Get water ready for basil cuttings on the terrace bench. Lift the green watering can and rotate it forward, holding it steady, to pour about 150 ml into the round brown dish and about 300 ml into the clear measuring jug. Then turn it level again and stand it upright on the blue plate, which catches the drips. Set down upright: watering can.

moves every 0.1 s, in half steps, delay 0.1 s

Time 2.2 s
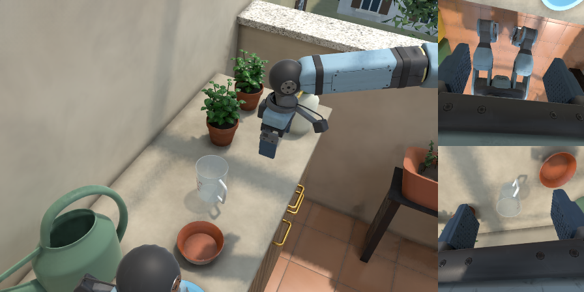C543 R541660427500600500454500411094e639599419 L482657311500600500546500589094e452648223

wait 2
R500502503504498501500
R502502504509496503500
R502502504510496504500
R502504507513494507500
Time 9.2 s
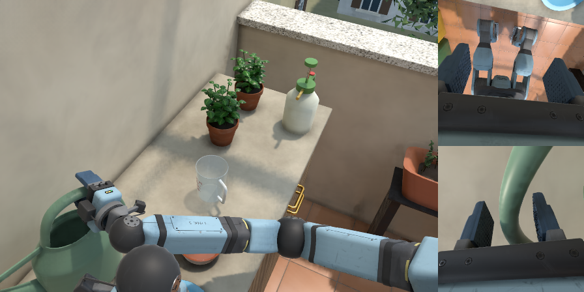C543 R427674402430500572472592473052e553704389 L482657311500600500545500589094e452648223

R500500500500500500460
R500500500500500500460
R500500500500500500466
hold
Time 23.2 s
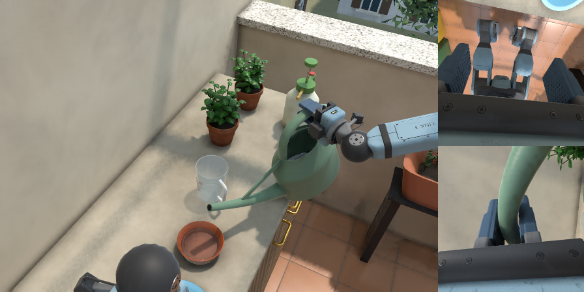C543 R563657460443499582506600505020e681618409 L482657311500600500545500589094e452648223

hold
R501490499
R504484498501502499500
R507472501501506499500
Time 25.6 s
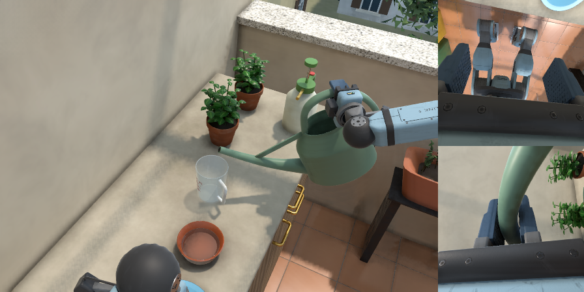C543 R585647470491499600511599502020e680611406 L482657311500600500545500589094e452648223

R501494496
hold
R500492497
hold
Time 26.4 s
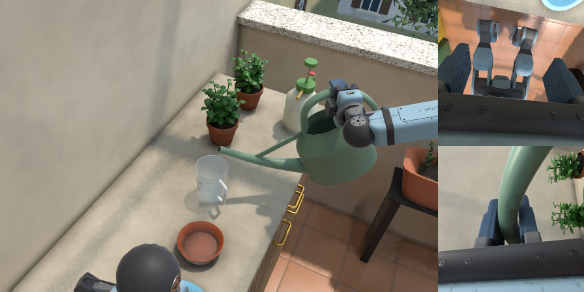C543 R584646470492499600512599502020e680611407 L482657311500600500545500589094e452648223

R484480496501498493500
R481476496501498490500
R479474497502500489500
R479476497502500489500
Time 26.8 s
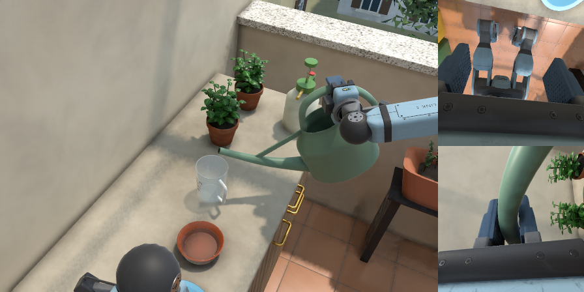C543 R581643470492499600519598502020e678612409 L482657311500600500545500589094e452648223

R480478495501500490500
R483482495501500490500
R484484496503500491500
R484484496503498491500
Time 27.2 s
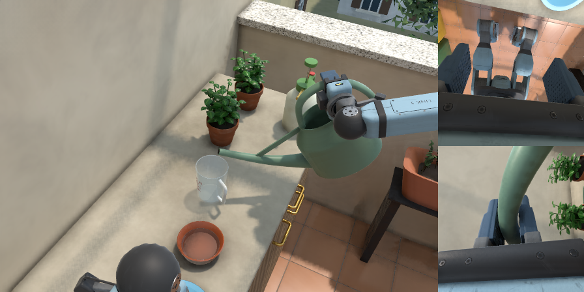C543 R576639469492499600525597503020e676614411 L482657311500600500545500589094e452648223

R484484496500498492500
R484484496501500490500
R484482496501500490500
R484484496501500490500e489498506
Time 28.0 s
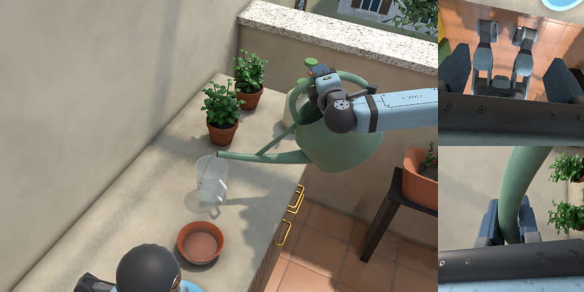C543 R570635469492499600535594503020e671616415 L482657311500600500545500589094e452648223

R496490496501498493500
hold
R500494497501500493500
hold
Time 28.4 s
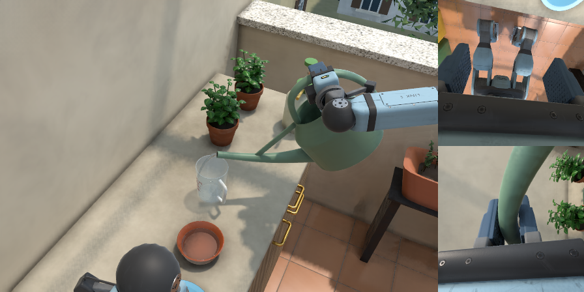C543 R569634469491499600536593504020e671616415 L482657311500600500545500589094e452648223

hold
hold
hold
hold
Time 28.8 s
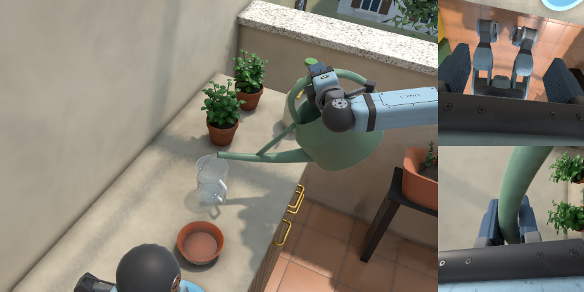C543 R569634469491499600537593504020e671616415 L482657311500600500545500589094e452648223

hold
hold
R501496496
hold
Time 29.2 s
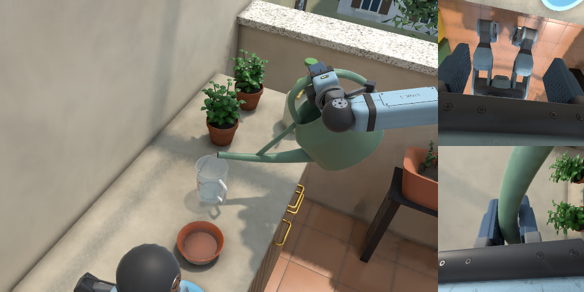C543 R569634469491499600537593504020e671616415 L482657311500600500545500589094e452648223

hold
hold
hold
hold
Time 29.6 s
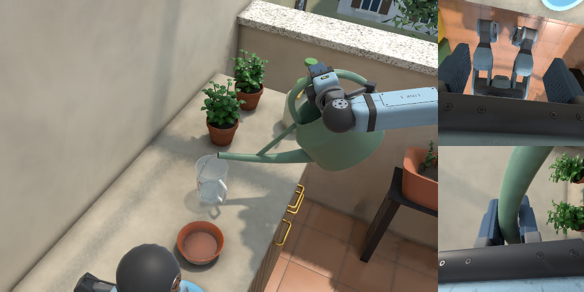C543 R569634468491499600537593504020e671616415 L482657311500600500545500589094e452648223

hold
hold
hold
hold
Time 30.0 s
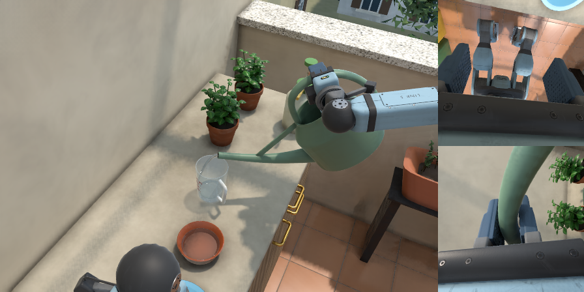C543 R569634468491499600537593504020e671616415 L482657311500600500545500589094e452648223

hold
hold
hold
hold
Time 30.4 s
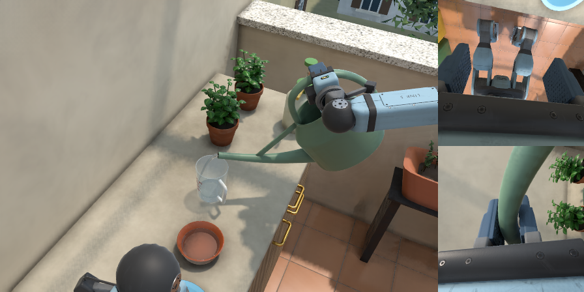C543 R569634468491499600537593504020e671616415 L482657311500600500545500589094e452648223

hold
hold
hold
hold
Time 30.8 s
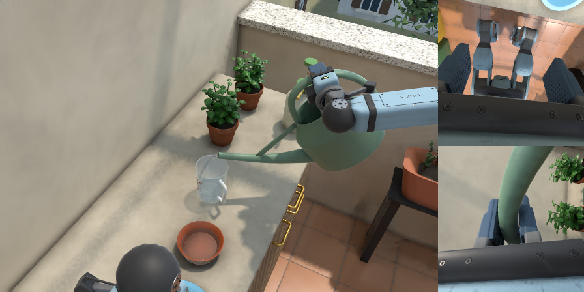C543 R569634468491499600537593504020e671616415 L482657311500600500545500589094e452648223

hold
hold
hold
hold
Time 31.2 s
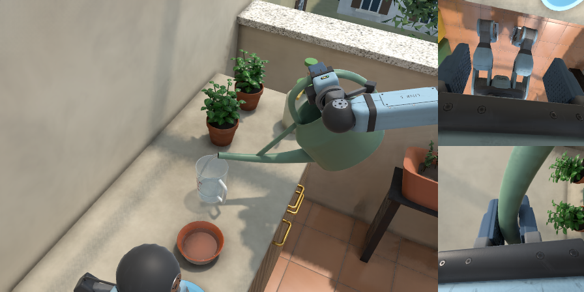C543 R569634468491499600537593504020e671616415 L482657311500600500545500589094e452648223

hold
hold
hold
hold
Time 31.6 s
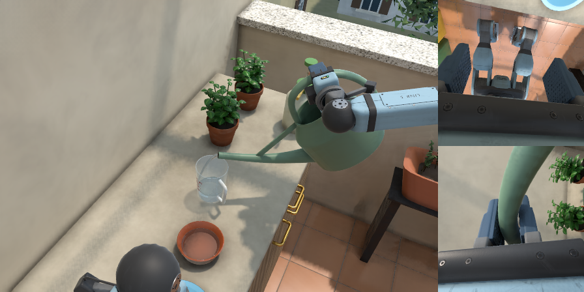C543 R569634468491499600537593504020e671616415 L482657311500600500545500589094e452648223

hold
hold
hold
hold
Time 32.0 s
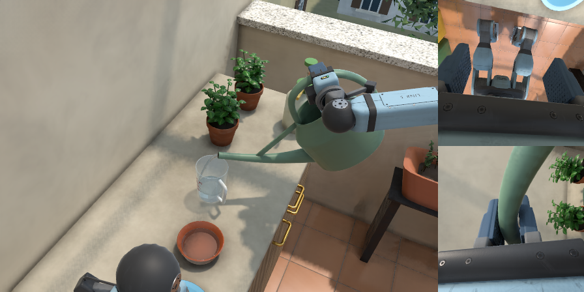C543 R569634468491499600537593504020e671616415 L482657311500600500545500589094e452648223

hold
hold
hold
hold
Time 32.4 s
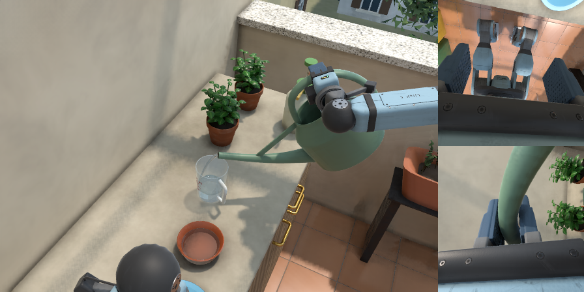C543 R569634468491499600537593504020e671616415 L482657311500600500545500589094e452648223

hold
hold
hold
hold
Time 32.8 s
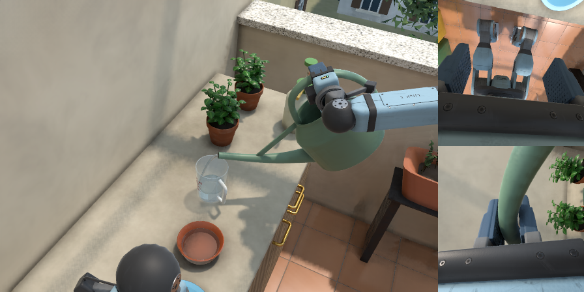C543 R569634468491499600537593504020e671616415 L482657311500600500545500589094e452648223

hold
hold
hold
hold
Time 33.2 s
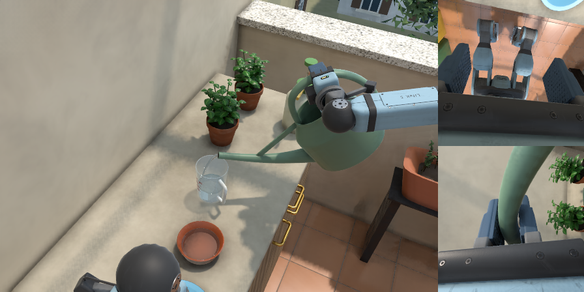C543 R569634468491499600537593504020e671616415 L482657311500600500545500589094e452648223

hold
hold
hold
hold
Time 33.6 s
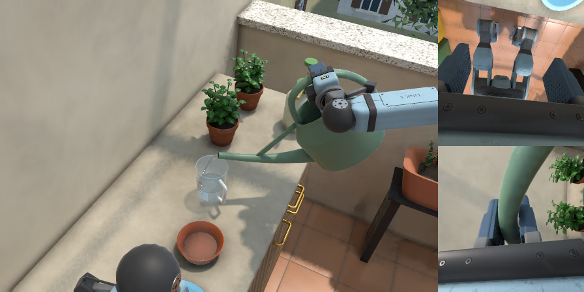C543 R569634468491499600537593504020e671616415 L482657311500600500545500589094e452648223

hold
hold
hold
hold
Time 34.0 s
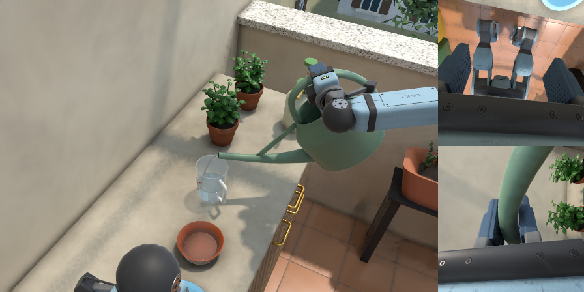C543 R569634468491499600537593504020e671615415 L482657311500600500545500589094e452648223

hold
hold
R501496499
R504498498499500499500
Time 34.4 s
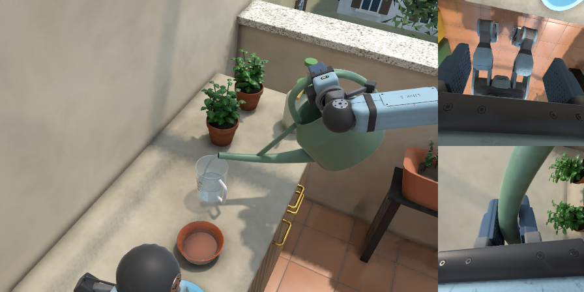C543 R569634468491499600537593504020e671615415 L482657311500600500545500589094e452648223

R507502498500500500500
R514506499500500503500
R520510499500500506500
R527516500497502509500
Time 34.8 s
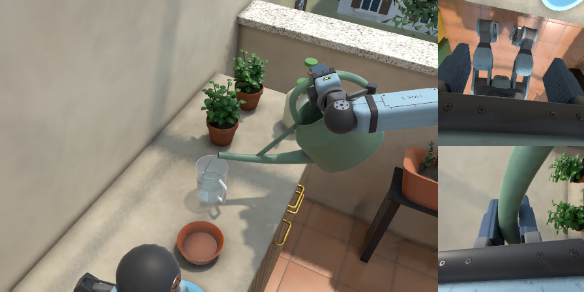C543 R571636469491499600533594504020e673615413 L482657311500600500545500589094e452648223

R531522499498502511500
R534524499499500513500
R535524497499498513500
R524518492498494511500
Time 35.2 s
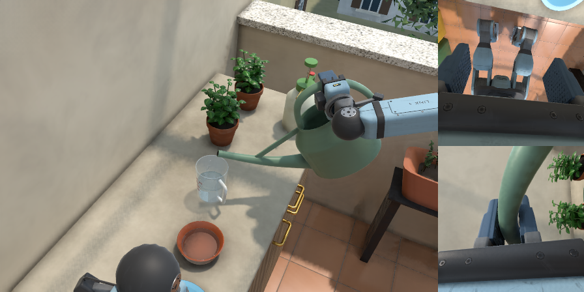C543 R578642469491499600522598503020e678613409 L482657311500600500545500589094e452648223

R511512485496492513500
R495502479498486511500
R482494472497482509500
R468486467497478509500
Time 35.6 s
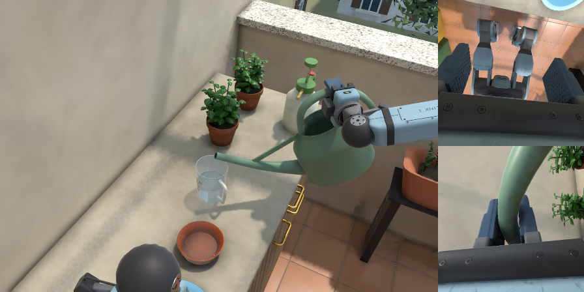C543 R579644466482499598511599503020e681612406 L482657311500600500545500589094e452648223

R455480461499474507500
R447474457497470506500e506502497
R446474455497470506500e503502500
R447472454497470506500e500508503
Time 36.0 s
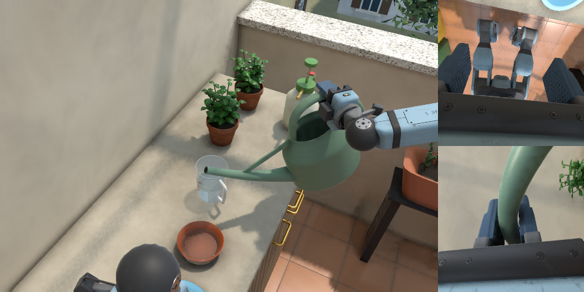C543 R569641457462500593504600501020e682613406 L482657311500600500545500589094e452648223

R446474455497470506500e500512506
R445474454497470506500e497514509
R446474452497470506500e493514510
R447474454496470507500e493518513
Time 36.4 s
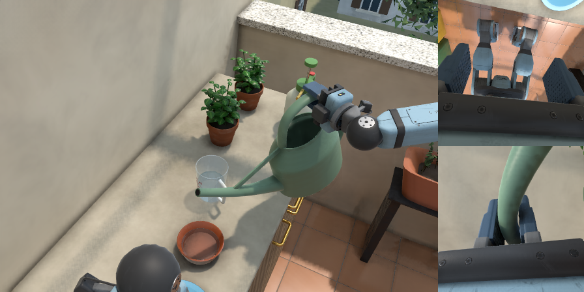C543 R557636447442500582499600499020e682616407 L482657311500600500545500589094e452648223

R447474454496468507500e492522514
R447478454496468504500e486524517
R450482457496472504500e484524520
R469488474496484504500e489518515
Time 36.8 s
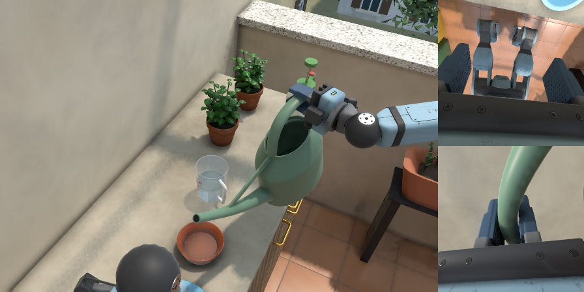C543 R545631437425501566496600495020e679621411 L482657311500600500545500589094e452648223

R490494490e495508506
Re500498500
R501496499500500503500
hold
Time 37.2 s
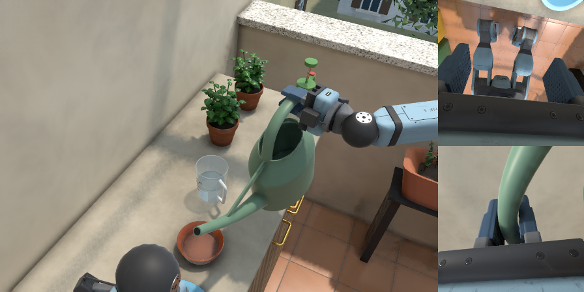C543 R543631435422500562495600494020e679622412 L482657311500600500545500589094e452648223

hold
R501496499497500500500
hold
R490496488499492504500
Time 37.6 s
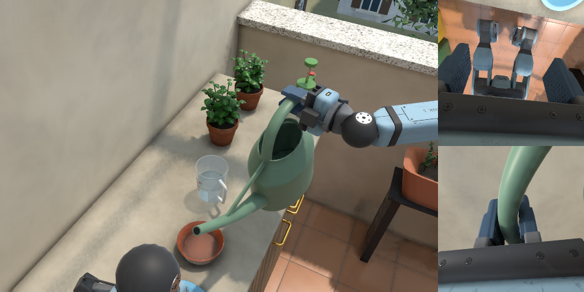C543 R543630435422500562494600493020e679622412 L482657311500600500545500589094e452648223

R468496470495480506500e488520516
R452496458492472506500e477530525
R446498452492470503500
R447502451493470504500
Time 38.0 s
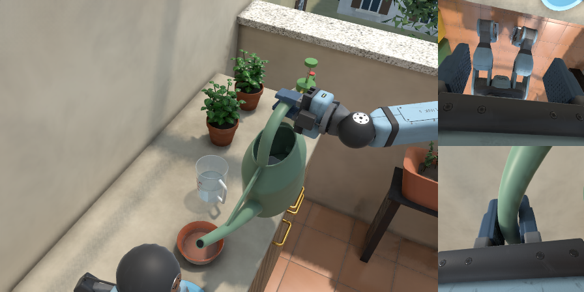C543 R535630428413499549492599489020e674629417 L482657311500600500545500589094e452648223

R450506451493470504500
R450508451492470503500
R449508452490470502500
R450508454490470505500e435652532
